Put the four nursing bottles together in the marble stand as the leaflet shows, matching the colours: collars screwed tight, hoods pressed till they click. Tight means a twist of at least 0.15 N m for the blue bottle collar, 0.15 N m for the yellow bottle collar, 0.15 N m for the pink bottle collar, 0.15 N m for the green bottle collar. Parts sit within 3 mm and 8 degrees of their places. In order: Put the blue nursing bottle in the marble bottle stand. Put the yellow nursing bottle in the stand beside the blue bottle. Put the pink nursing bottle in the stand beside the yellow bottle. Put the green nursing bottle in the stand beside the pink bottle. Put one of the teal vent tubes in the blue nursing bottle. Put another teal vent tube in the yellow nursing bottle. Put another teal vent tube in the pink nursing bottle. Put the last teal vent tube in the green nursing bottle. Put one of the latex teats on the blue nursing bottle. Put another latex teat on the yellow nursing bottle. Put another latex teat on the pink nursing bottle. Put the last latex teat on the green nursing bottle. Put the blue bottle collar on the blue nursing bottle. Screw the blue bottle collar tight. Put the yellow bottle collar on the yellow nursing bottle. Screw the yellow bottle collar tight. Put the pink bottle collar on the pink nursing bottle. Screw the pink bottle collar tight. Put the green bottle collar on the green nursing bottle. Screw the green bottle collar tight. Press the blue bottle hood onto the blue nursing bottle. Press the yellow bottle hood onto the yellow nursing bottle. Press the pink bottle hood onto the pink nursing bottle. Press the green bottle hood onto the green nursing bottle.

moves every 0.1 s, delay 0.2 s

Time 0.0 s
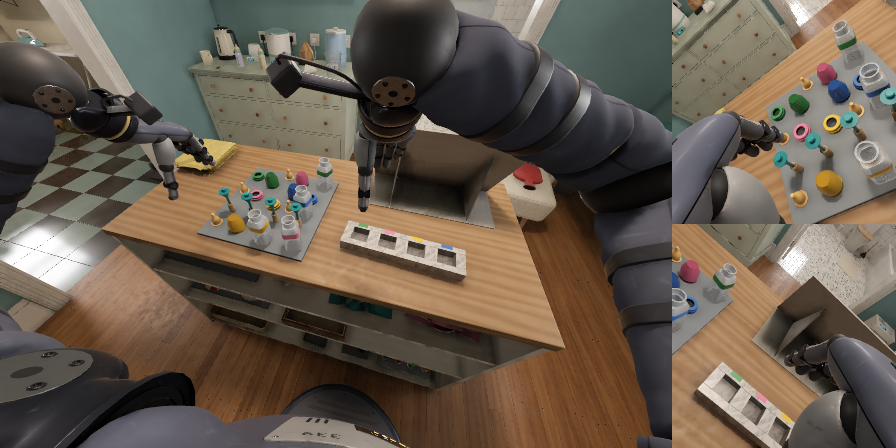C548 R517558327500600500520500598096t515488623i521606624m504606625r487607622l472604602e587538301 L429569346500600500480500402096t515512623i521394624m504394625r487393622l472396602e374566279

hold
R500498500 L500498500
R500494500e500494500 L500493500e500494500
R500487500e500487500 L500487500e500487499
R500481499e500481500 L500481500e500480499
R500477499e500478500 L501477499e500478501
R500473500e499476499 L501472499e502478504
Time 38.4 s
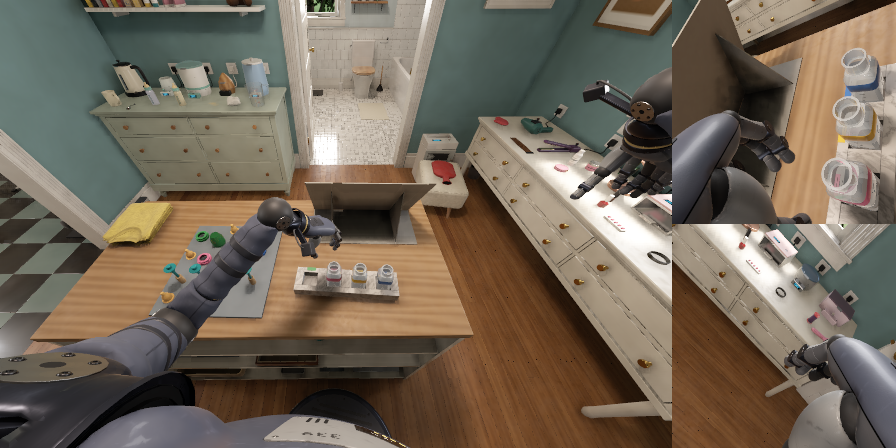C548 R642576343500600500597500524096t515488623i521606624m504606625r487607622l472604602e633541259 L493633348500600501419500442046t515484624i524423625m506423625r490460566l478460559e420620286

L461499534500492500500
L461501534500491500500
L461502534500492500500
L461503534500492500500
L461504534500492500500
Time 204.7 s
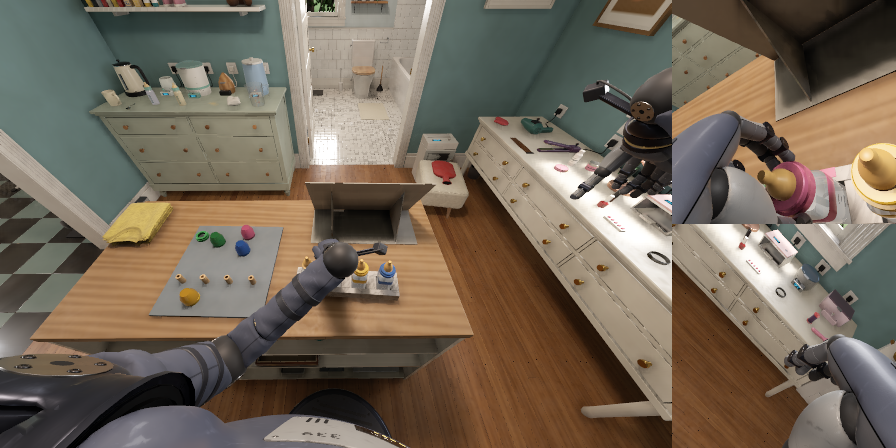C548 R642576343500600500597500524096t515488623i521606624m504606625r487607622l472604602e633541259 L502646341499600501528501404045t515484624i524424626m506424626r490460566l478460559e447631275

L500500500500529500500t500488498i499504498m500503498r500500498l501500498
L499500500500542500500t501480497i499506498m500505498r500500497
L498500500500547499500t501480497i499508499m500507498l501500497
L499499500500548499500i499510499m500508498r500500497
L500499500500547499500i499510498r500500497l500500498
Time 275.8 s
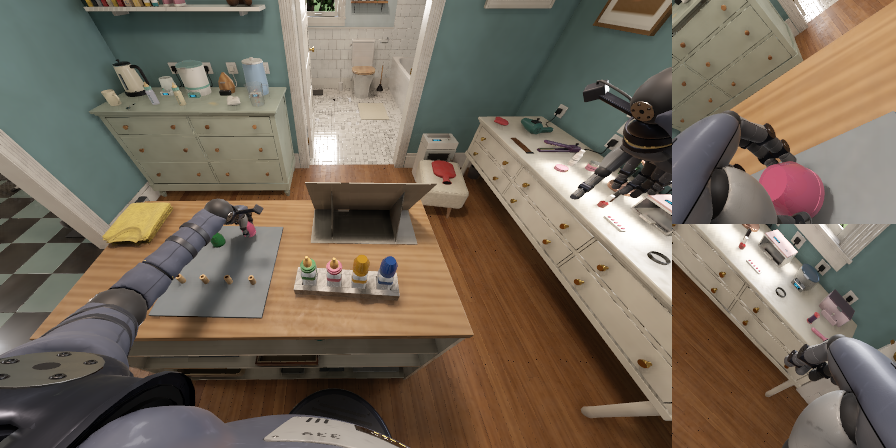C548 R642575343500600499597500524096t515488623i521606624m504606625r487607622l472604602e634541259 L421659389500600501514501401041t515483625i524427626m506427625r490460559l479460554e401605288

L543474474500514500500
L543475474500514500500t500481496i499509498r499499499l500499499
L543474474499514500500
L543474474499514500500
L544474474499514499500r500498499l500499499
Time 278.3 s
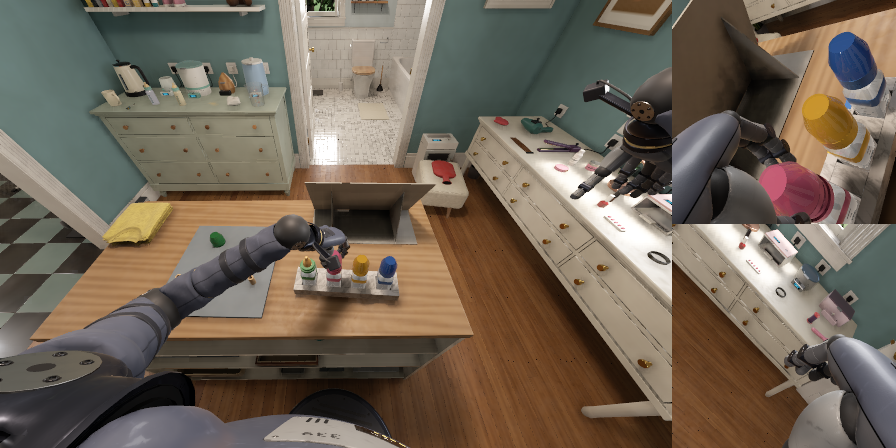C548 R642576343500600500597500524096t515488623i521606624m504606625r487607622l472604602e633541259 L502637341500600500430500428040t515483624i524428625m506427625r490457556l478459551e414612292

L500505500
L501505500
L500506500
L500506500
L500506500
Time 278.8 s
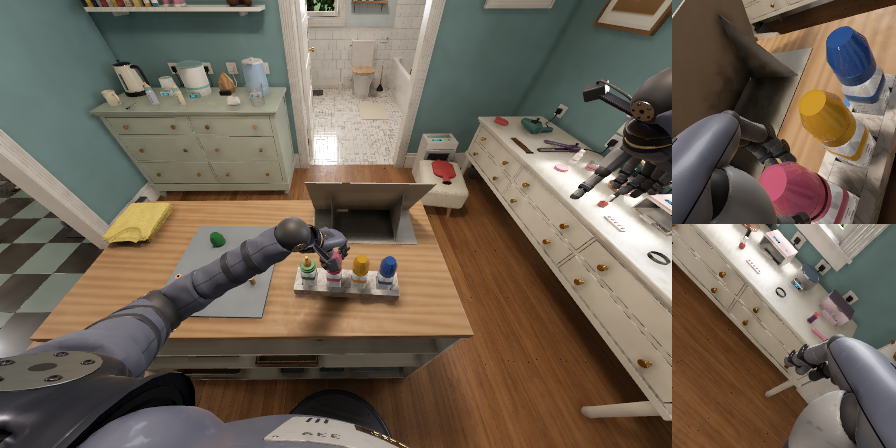C548 R642576343500600500597500524096t515488623i521606624m504606625r487607622l472604602e633541259 L502639341500600500430500428040t515483624i524428625m506427625r490457556l478459551e414613292

L500505500
L500505500
hold
hold
L499503500t502482497m500508498
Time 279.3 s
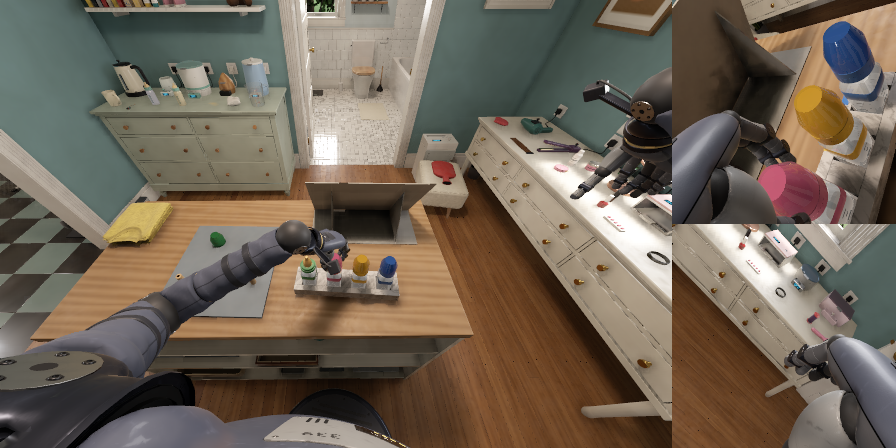C548 R642575343500600500597500524096t515488623i521606624m504606625r487607622l472604602e633541260 L502641341500600501430501428040t515483624i524428625m506427625r490457556l478459551e414613291

L500502500t501491499i499504499m500504499
L500501500t500501500i500499500m500499500
L500500500t500502500i500498500m500498500
L500498500t500503500i500497500m500497500
L500488500t500503500i500496500m500496500
L499477500t500508500i500490500m500491500r500502502l500501502e499492510
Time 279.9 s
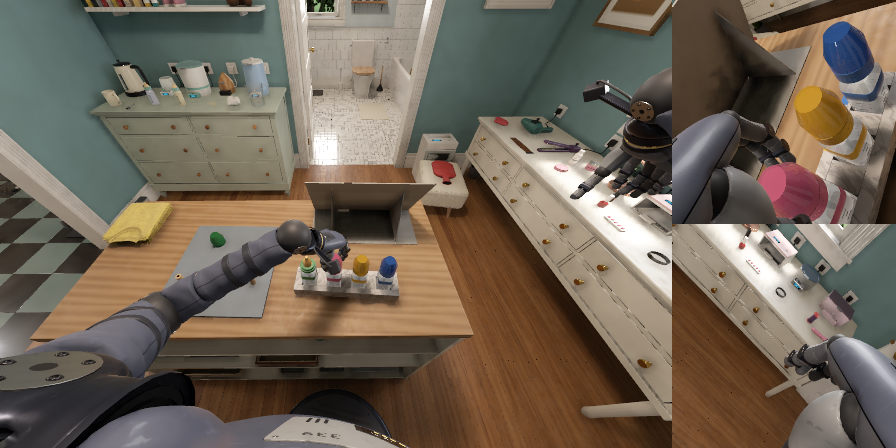C548 R642576343500600500597500524096t515488623i521606624m504606625r487607622l472604602e633541259 L502641341500600500430500428044t515485624i524427625m506426625r490457556l478459551e414613291

L491474503500496500500t500505500r500501504l500501503e495490509
L481478507500491500500m500494500r500502507l501502506
L464487513500486500500l500500504
L449496519500482500500r500500504l500500502
L440503523500479500500t500499500r500500502l500500502
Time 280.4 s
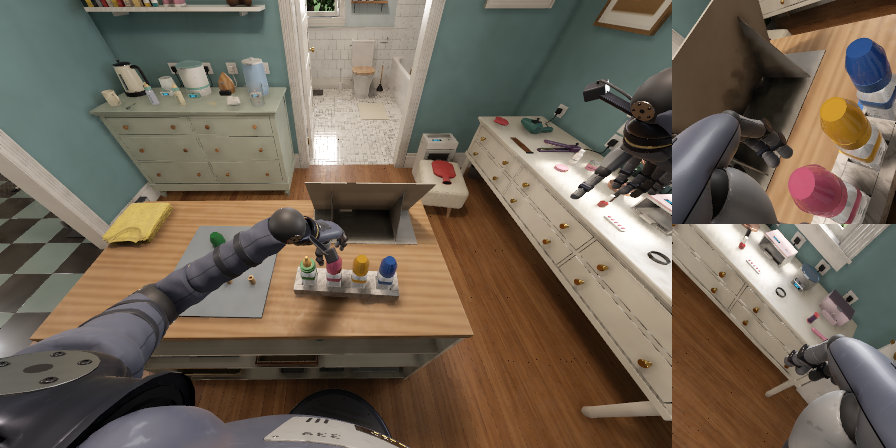C548 R642575343500600500597500523096t515488623i521606624m504606625r487607622l472604602e633541259 L498631342500600500435501424060t514491624i524416625m506417625r490458560l478460554e412610294

L437507524500478500500r500500502
L437511524500478500500
L438513523500477500500r500500502l500500502
L438514523500477501500r500501501
L438514524500478501500r500501501
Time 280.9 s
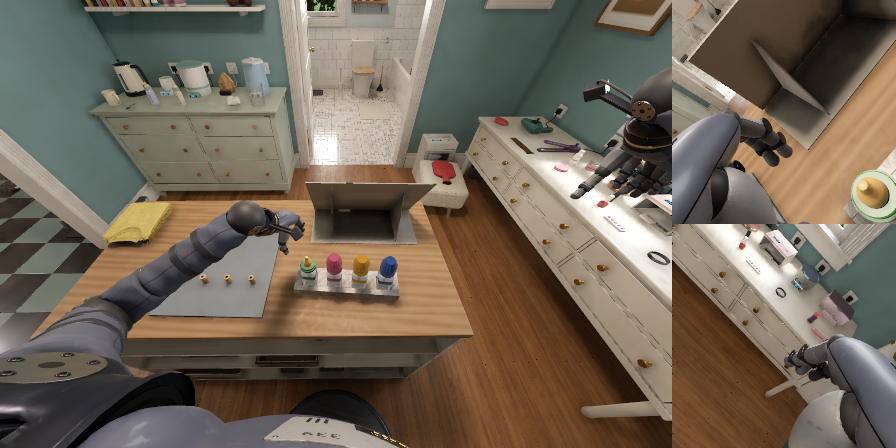C548 R642575343500600500597500524096t515488623i521606624m504606625r487607622l472604602e634541259 L468632354501600500468501405060t515491624i524416625m506416625r490459565l478460558e396604284

L438515524500478500500l501501501
L438516524500478500500
L438516524500478501500e494494497
L439516523500477501500
L439516523500477501500
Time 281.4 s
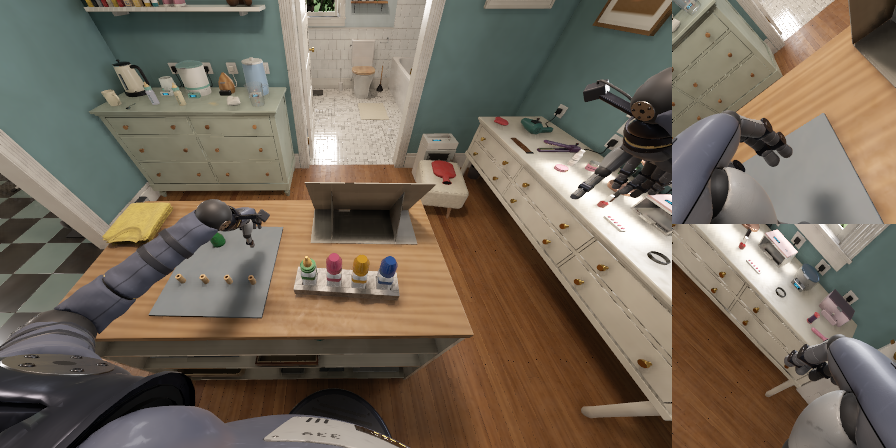C548 R642575343500600500597500524096t515488623i521606624m504606625r487607622l472604602e633541259 L434640367501600500509500400060t515491624i524416625m506416625r490460566l479461560e388600277

L440517523500478501500
L442518522500479500500
L448518521501481500500
L462518515501485501500
L478517509500489501500
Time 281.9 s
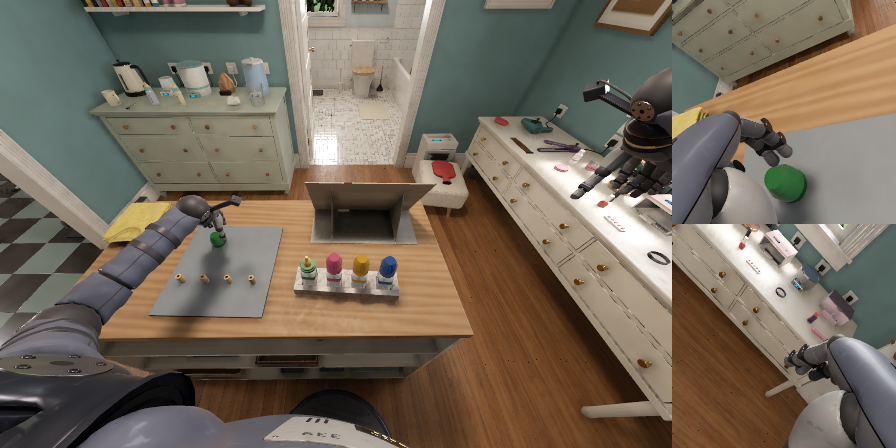C548 R642575343500600500597500524096t515488623i521606624m504606625r487607622l472604602e633541259 L398651380501600499552499414060t515491624i524416625m506416625r490460566l479461560e391600281

L491511504500494501500
hold
L500500500
hold
L500501500
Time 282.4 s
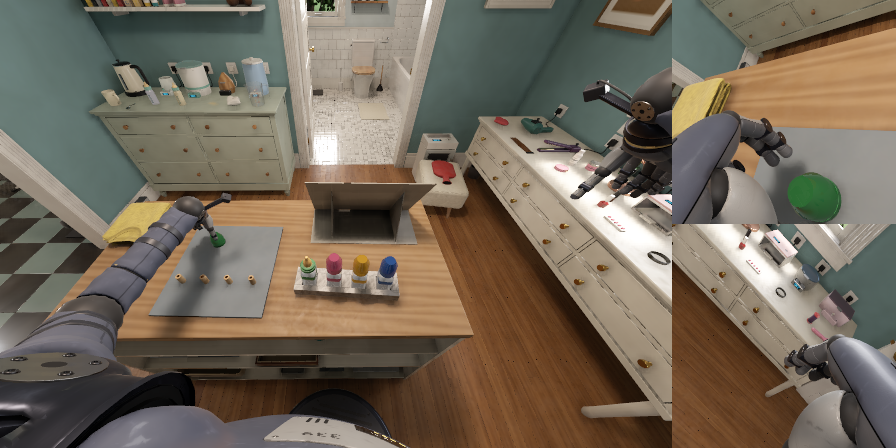C548 R642575343500600500597500523096t515488623i521606624m504606625r487607622l472604602e633541259 L389656383500600500563499422060t515491624i524416625m506416625r490460566l479461560e394602284

L500508500
L501515500
L501520500
L500522500
L500518500
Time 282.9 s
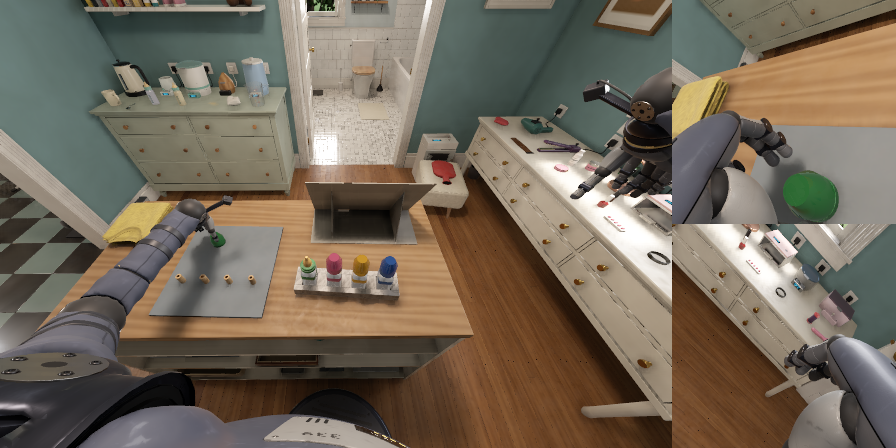C548 R642575343500600500597500524096t515488623i521606624m504606625r487607622l472604602e633541259 L389660383500600500562500422060t515491624i524416625m506416625r490460566l479461560e395603284

L500513500
L500506500
hold
hold
hold
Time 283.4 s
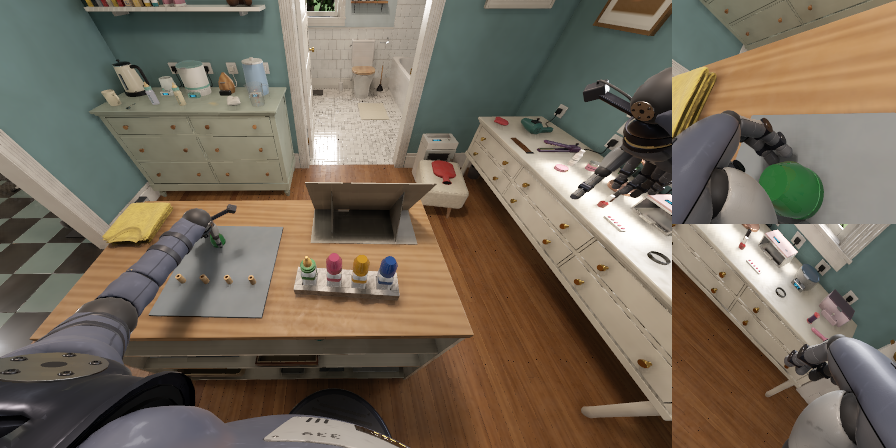C548 R642575343500600500597500524096t515488623i521606624m504606625r487607622l472604602e633541259 L389668383500600500562500422060t515491624i524416625m506416625r490460566l479461560e398606284

Lt500495500i500505500m500505500
hold
Lt500495500i500505500m500505500
Lt500496500i500505500m500505500
Lt500496500i500505500m500505500
Lt500496500i500505500m500505500
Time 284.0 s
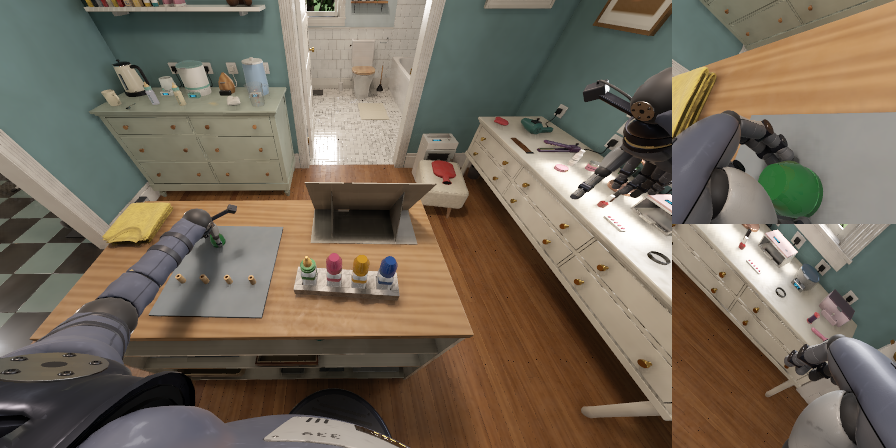C548 R642575343500600500597500524096t515488623i521606624m504606625r487607622l472604602e633541259 L389668383500600500562500422051t515486624i524421625m506420625r490460566l479461560e398606284

Lt500496500i500505500m500505500
Lt500501500i500505500m500499500
Lt501496500i500501500m500501500
Lt501489498i499503499m500504498r500499498l500499498
Lt502481497i499506499m500508498r500500497l501500497
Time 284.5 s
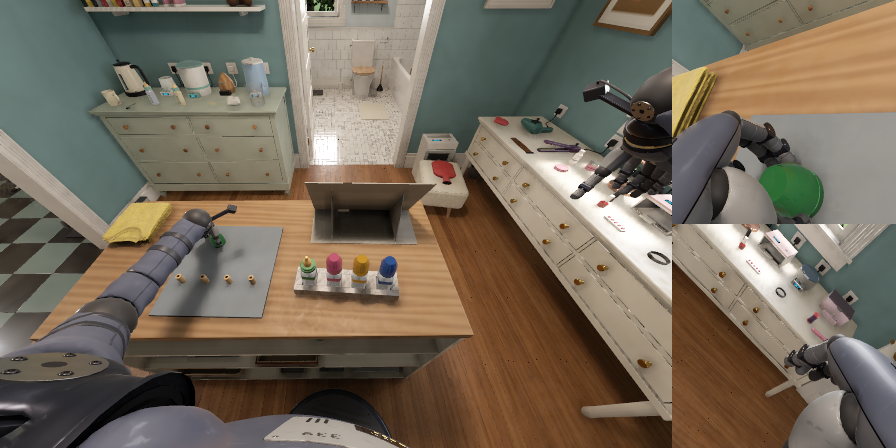C548 R642575343500600500597500524096t515488623i521606624m504606625r487607622l472604602e633541259 L389668383500600500563500422044t515485624i524427626m506425625r490460566l479461560e398606284

Li499508499m500508498
Lt501483497i499510498m500509498r500500497l501500497
L501493499500501500500m500510498r500500497
L502481499500503500500l500500497
L510470495501506500500r500500497l500500498e483488492
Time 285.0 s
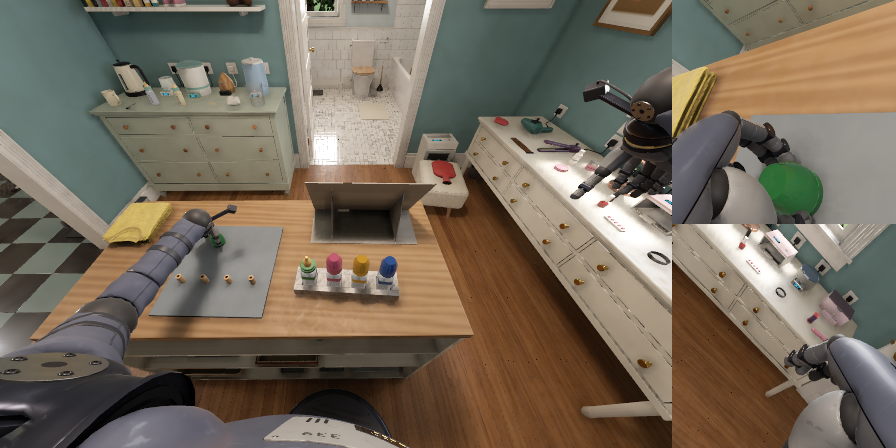C548 R642575343500600500597500524096t515488623i521606624m504606625r487607622l472604602e633541259 L390668383500600500562500422040t515482624i524427625m506426625r490460562l479461556e398606284

L524465489500510500500
L536467483500513500500t501482497r500499497l500499498
L543471481500515500500
L546474479499515500500
L547476479499515500500i499508499r499499498l500499499
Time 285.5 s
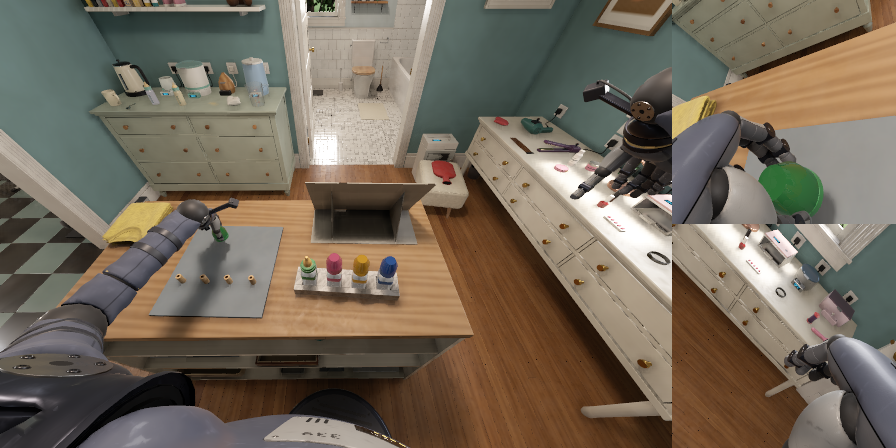C548 R642575343500600500597500523096t515488623i521606624m504606625r487607622l472604602e634541259 L401652378500600501549501413040t515482624i524427625m506426625r491460558l479460553e391601279

L548478478500514499500
L548479478500514499500
L548479478499515499500r500498499l500499499
L549480478499515500500
L549481478499514500500
